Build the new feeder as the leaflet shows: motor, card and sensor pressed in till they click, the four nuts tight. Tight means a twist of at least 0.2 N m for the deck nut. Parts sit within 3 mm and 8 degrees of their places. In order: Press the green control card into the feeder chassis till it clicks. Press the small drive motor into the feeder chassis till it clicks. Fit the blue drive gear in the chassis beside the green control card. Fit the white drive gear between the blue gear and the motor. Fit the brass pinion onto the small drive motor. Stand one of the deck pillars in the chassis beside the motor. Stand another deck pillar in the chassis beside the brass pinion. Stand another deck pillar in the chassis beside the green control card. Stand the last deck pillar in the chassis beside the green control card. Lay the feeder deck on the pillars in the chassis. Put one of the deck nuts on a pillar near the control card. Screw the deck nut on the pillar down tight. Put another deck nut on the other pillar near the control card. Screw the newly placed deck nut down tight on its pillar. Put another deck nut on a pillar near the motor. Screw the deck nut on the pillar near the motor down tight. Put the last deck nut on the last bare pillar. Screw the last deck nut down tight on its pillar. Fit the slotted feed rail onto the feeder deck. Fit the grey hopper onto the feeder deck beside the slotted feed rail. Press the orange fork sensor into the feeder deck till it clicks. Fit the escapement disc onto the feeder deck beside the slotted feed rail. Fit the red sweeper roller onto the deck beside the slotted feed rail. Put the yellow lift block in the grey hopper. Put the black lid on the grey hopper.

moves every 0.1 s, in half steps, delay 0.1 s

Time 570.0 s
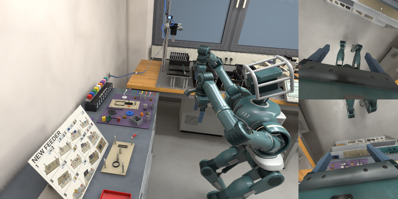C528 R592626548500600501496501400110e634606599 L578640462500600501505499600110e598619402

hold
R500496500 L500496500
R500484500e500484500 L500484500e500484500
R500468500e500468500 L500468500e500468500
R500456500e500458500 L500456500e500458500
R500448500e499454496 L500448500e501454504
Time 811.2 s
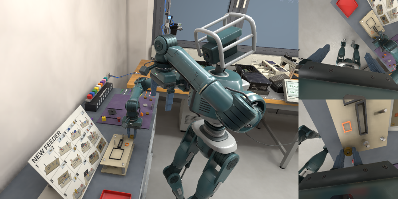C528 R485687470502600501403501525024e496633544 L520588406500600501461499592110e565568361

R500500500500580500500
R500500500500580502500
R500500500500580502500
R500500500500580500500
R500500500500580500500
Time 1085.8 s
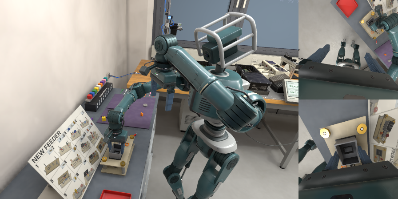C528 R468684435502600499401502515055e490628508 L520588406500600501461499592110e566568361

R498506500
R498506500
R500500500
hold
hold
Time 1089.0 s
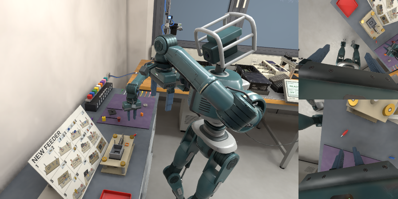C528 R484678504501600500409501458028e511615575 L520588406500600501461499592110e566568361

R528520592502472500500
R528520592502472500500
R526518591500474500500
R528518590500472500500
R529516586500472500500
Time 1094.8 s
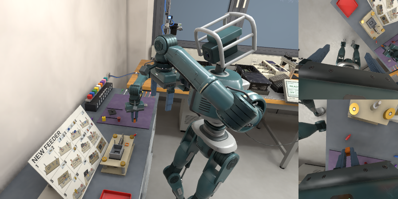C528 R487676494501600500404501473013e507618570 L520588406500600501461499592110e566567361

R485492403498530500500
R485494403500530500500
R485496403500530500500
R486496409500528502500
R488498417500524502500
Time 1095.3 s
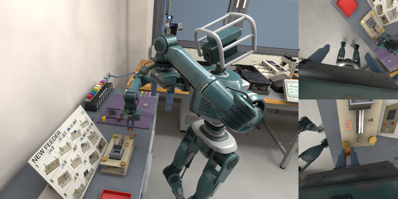C528 R483675468502600500400502502013e493625546 L520588406500600501461499592110e566568361

R489504435498518500500
R491512453498512500500
R490516471498508500500
R493518483
R497516493
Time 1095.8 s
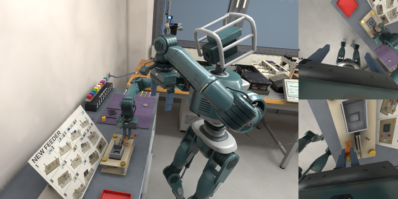C528 R480677454502600499401502515013e490628530 L520588406500600501461499592110e566568361

R499510496
hold
hold
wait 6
R500504500
R500508500
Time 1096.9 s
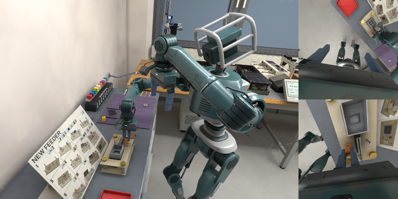C528 R480679454502600499401502515013e490629529 L520588406500600501461499592110e566568361

R500510502
R500510500
R500512500
R500512500
R500510502
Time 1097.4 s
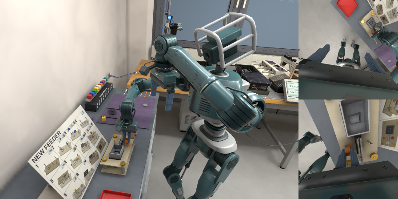C528 R480682454502600499401502515013e491630529 L520588406500600501461499592110e566568361

R500510502
R500510502
R500508500
R500506500
R500506500
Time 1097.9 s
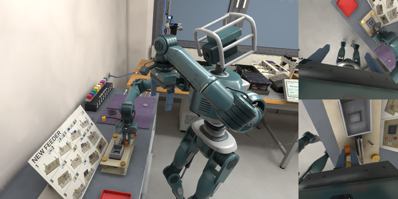C528 R480684454502600499401502515013e491631530 L520588406500600501461499592110e566568361

R500506500
R500506500
R500508498
R500508498
R502508500
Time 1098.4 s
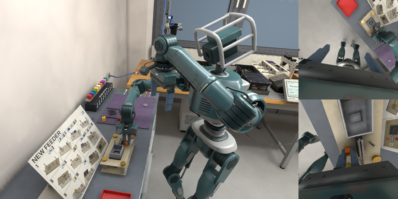C528 R480686454502600499401502515013e491631530 L520588406500600501461499592110e566568361

R500500500
hold
hold
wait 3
R500498498500500500500
hold
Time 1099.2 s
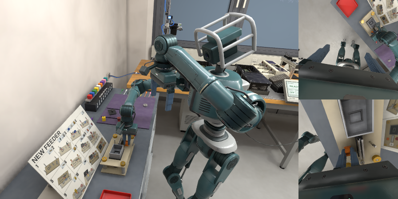C528 R480686454502600499401502515013e491631530 L520588406500600501461499592110e566568361

R500496498
hold
hold
hold
hold
hold
hold
R500500500500500500500
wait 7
R500500500500500500515
R500500500500500500508
hold
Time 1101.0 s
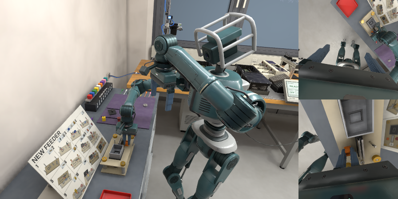C528 R480686454501600500401501515014e491631529 L520588406500600501461499592110e566568361

hold
R500498500
R500486500
R500472502
R500456510498500500500
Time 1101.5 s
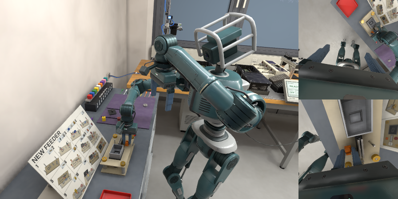C528 R480684454501600500401501515021e491631529 L520588406500600501461499592110e566568361

R503450524
R506468554500496500500
R510488582500494500500
R512500593500494498500
R510502594502492498533
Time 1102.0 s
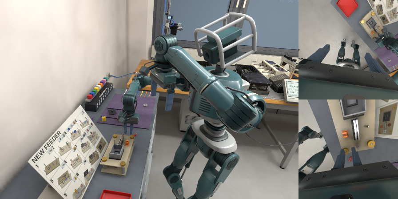C528 R481676468501600499401501512021e492626541 L520589406500600501461499592110e566568361

R510502594502492500500
R510500594500494500500
R512502595500494500500
R514504593500494500500
R516506593502492500500
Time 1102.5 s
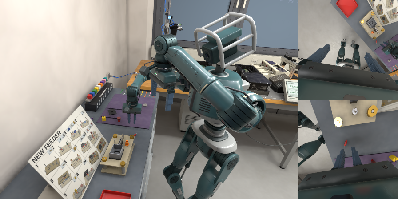C528 R484676493501600499400501505021e503621565 L520588406500600501461499592110e566568361

R516506593502492500500
R516506593500492498500
R518506592500494498500
R518508592500494500500
R518510592500492500500
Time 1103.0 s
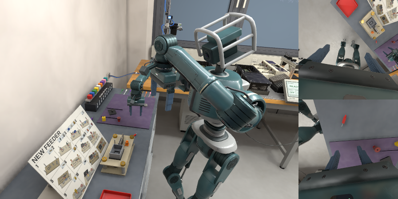C528 R489678518502600499400502499054e520609584 L520588406500600501461499592110e566568361

R518510594500492500500
R518508594502494500500
R518510594502494500500
R520512592500492500500e564454514
R520512594500492500500e561460510
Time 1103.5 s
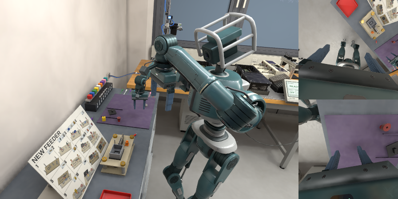C528 R494681544501600500400501492054e539594592 L520588406500600501461499592110e566568361

R522510593500492500500
R522510591500492500500
R524512589500492500500
R522514590500494500500
R522514590502494500500
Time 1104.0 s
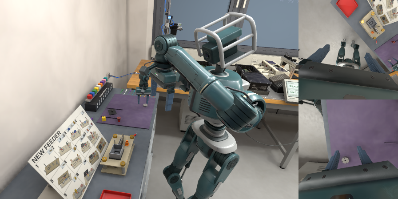C528 R500684568501600499401501484054e554583594 L520589406500600501461499592110e566568361

R520514582502492500500
R518514570500494500500e518500500
R512522553500496500500
R507530535
R503530518
